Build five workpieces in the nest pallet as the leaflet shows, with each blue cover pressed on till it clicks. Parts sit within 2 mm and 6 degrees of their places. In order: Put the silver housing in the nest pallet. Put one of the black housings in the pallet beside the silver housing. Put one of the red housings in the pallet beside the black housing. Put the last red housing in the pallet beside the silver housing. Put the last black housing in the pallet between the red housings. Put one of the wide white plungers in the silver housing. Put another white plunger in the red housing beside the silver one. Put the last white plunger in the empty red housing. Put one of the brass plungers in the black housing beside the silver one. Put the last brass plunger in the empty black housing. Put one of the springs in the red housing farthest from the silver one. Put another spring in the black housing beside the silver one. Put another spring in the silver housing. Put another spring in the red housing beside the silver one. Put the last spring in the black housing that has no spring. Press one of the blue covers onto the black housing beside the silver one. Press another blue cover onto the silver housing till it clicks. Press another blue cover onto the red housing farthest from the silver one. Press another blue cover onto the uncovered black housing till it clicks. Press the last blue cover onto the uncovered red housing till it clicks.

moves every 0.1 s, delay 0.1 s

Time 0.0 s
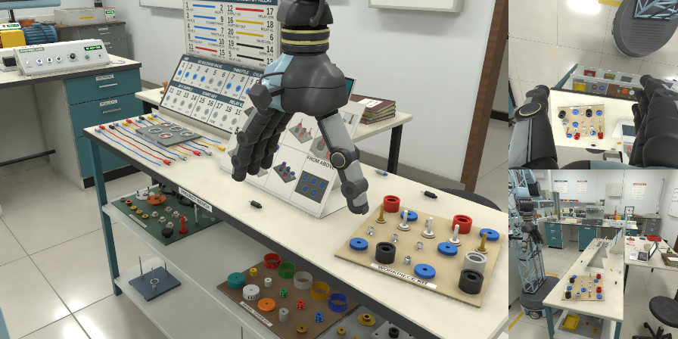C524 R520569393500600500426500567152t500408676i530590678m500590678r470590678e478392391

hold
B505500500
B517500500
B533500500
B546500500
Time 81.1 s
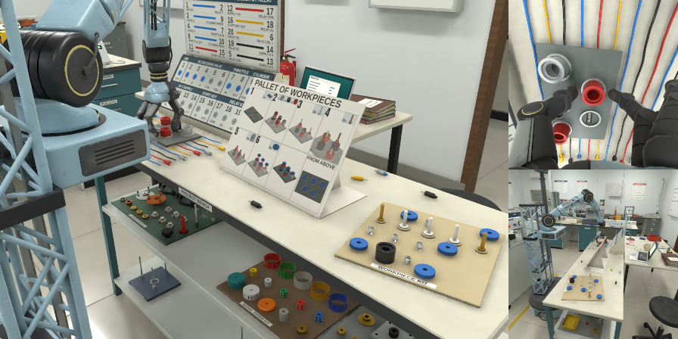C524 R422632637502600497427500432054t500460676i530621660m500538678r470623658e441478562

Rr500501499
hold
R500499500
R500497500i500501500
R500492500
R500486499
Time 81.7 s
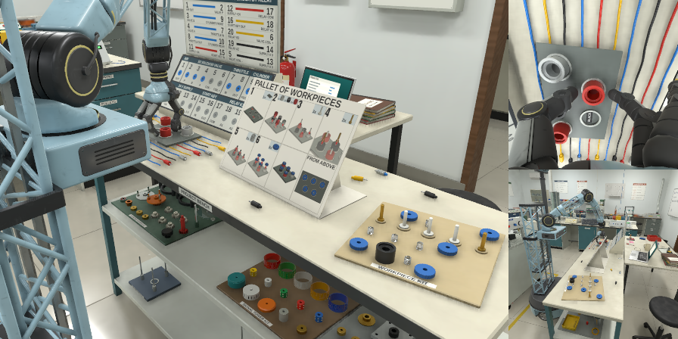C524 R422632637502600497427500432054t500460676i530625657m500538678r470625657e441478562

R501480500
R501475500
R502470497
R504464491
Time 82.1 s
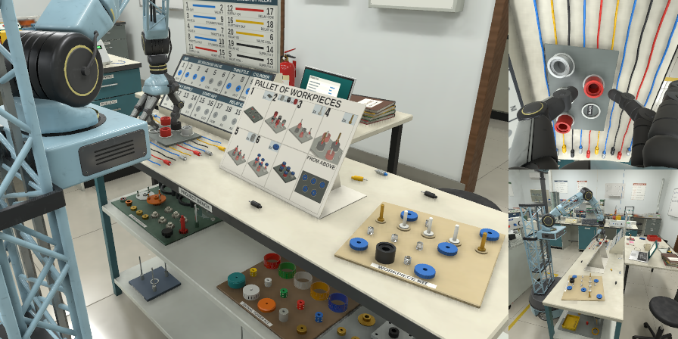C524 R422624637503600497427500432054t500460676i530625657m500538678r470625657e441474559

R511467480
R522475469
R531486458
R536492449
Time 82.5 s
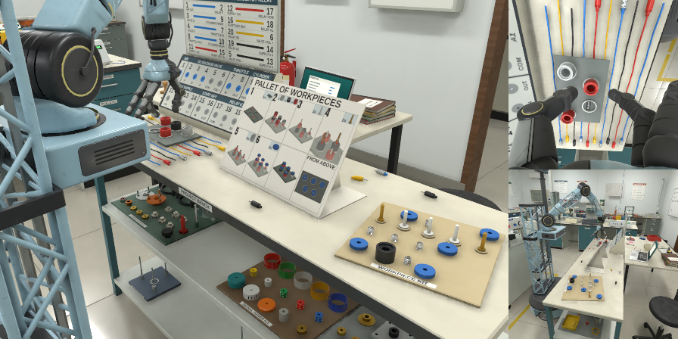C524 R427611629503600498427500432054t500460676i530625657m500538678r470625657e444462549

R537496442500500501500
R537497438
R537497436e512474462
R536497436e510476462
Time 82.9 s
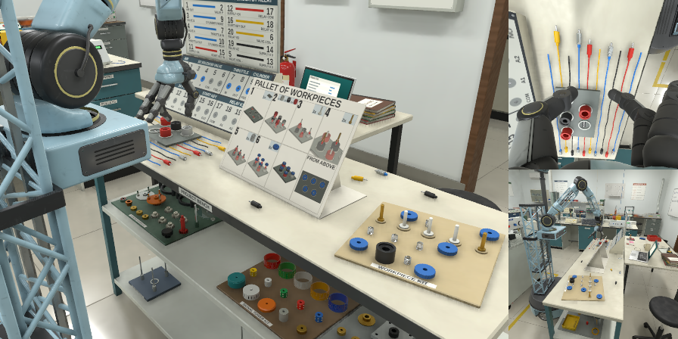C524 R442609606502600499427500432054t500460676i530625657m500538678r470625657e452451534

R537497437499502500500
R539498437499506500500
R539498437500511500500
R539500436500515500500
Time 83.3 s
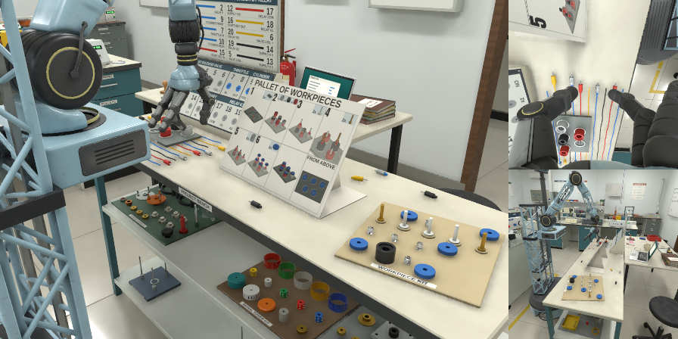C524 R455608583502600499426501433054t500460676i530625657m500538678r470625657e456442517

R540500436499519500500
R540500438499522501500
R538500441500525501500
R537500441500526500500
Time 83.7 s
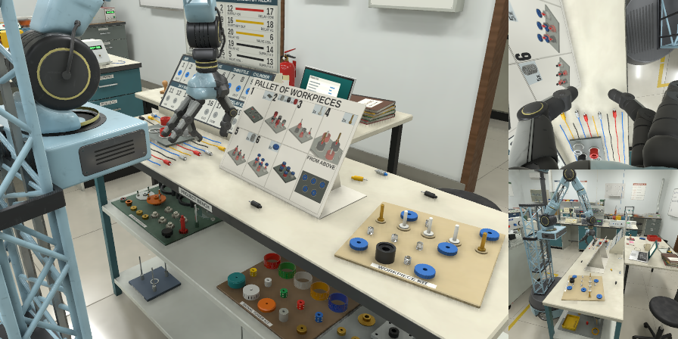C524 R472608556501600499412500452054t500460676i530625657m500538678r470625657e460436502

R536500441499528500500
R536501440499529500500
R537501439499530500500e506496475
R538499437499531500500
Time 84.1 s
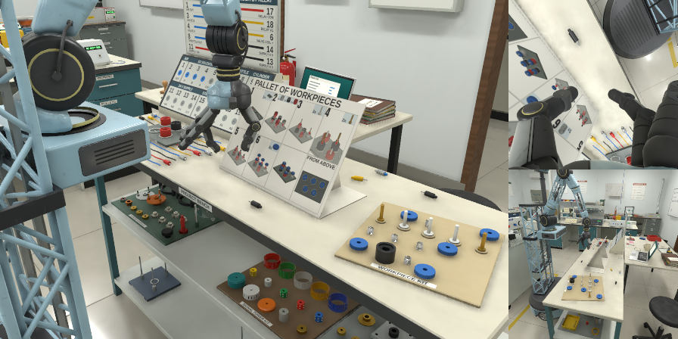C524 R489608528500600499400500495054t500460676i530625657m500538678r470625657e464433489

R539499438500532499500
R542500439500532499500
R544501440499532500500
R544501440499531500500
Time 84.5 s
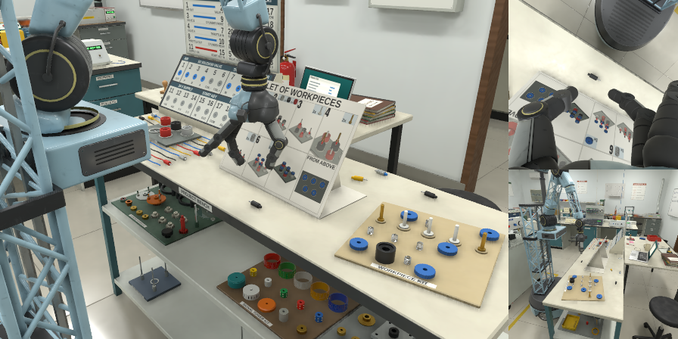C524 R506608502499600500409499541054t500460676i530625657m500538678r470625657e468433476

R544500441499531499500
R545498445500530499500
R548499450500529499500
R551502451499528500500e522514487
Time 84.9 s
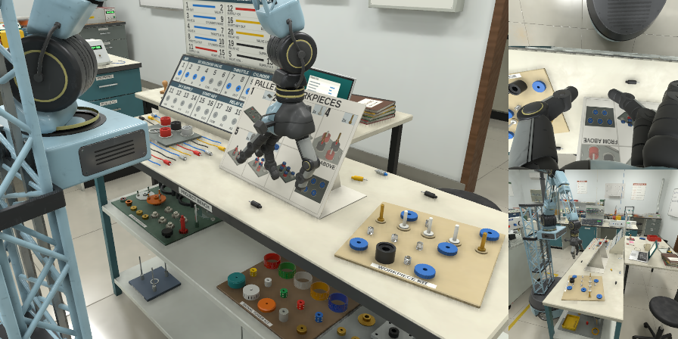C524 R522608480499600500432499573054t500460676i530625657m500538678r470625657e475435464

R555504455499526500500e526517491
R558504463499524499500
R557503469499523499500
R551503474499520499500
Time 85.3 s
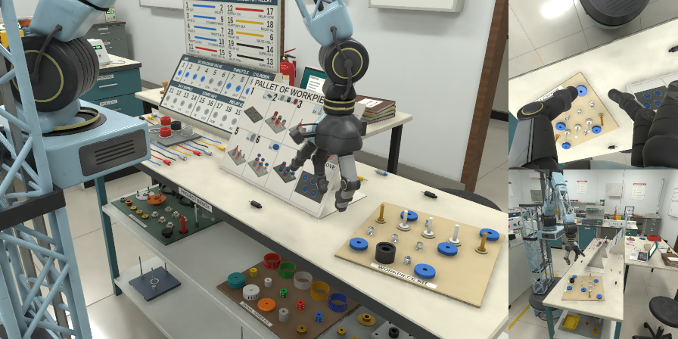C524 R547609459499600501470499595054t500460676i530625657m500538678r470625657e485442458

R543507477499515499500
R536514481500510499500
R528520485500506499500
R519525491
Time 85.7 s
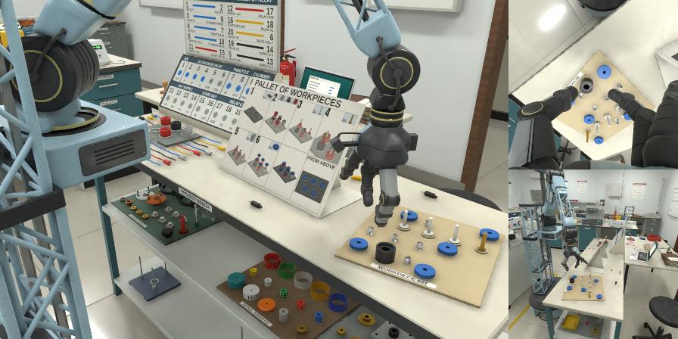C524 R566612449499600501493499600054t500460676i530625657m500538678r470625657e496452456

R509524496
R503522498
R502516499
R501511500
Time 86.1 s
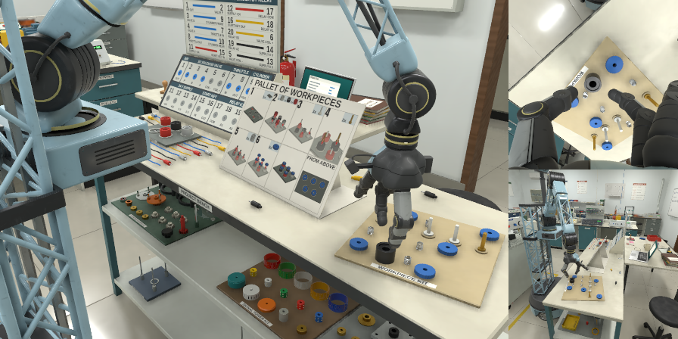C524 R571622446499600500495500600054t500460676i530625657m500538678r470625657e504460454

R501506501
hold
hold
hold
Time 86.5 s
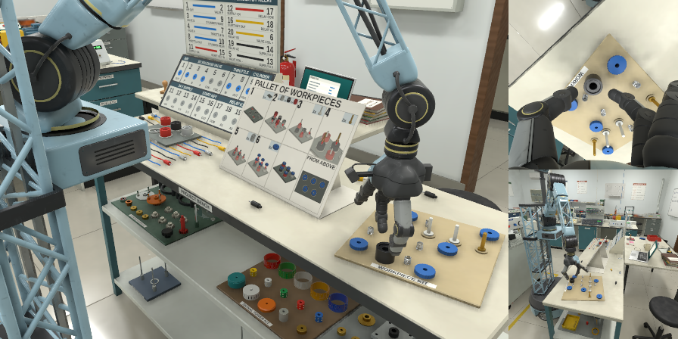C524 R572625446499600500495500600054t500460676i530625657m500538678r470625657e506462454

R499501500
R499504499
R498508499
R499511500
R499513500
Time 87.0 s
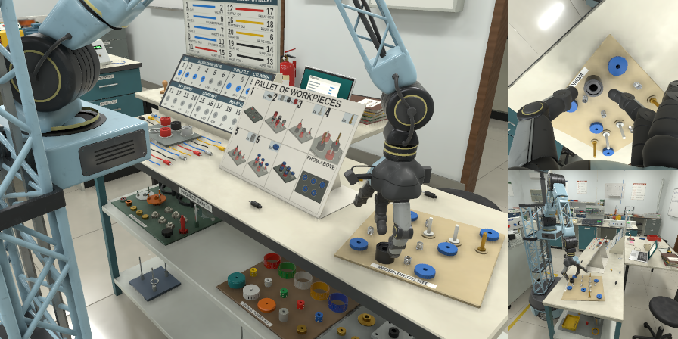C524 R572626446500600500495500600054t500460676i530625657m500538678r470625657e506463453

R499513500
R499510500
R499506500
R500503500
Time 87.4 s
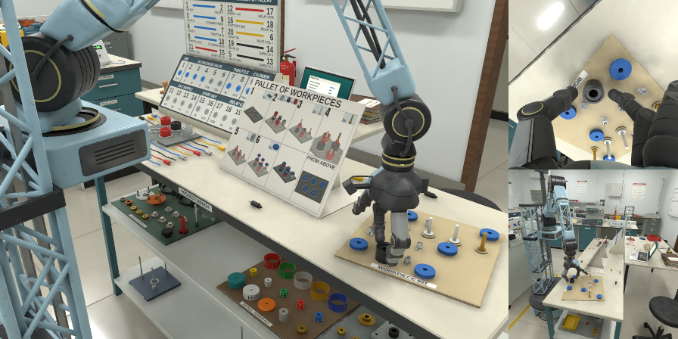C524 R571632446499600500495500600054t500460676i530625657m500538678r470625657e509466453

hold
hold
R499500500t500502500m500498500
Rt500505500m500495500
Rt500509500m500492500
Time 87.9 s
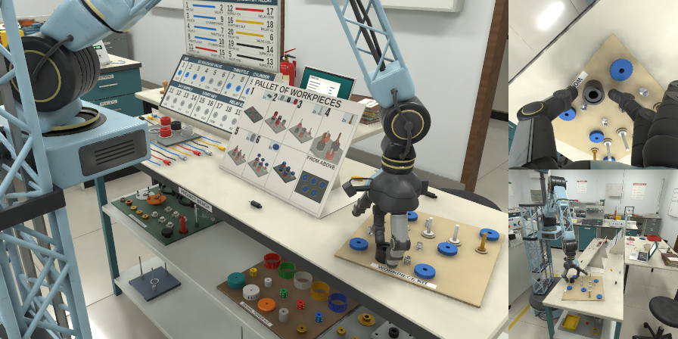C524 R571633446500600500495500600054t500460676i530625657m500538678r470625657e509466453

Rt500511500m500490500
Rt500503499i500499500m500496499r500499501
Rt500501500i500500499m500499500r500500499
Rt500503499i500500499m500496499r500499500
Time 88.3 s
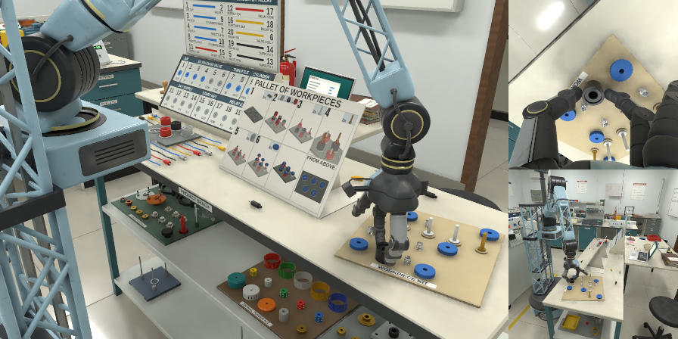C524 R571633446500600500495500600038t500468676i530625657m500530678r470625657e509466453

Rt500508498i500499500m500489497r500497503
Rt500512497i500497502m500483495r500493505
Rt500512497i500495504m500483495r500492506
Ri500495504m500483495r500491507
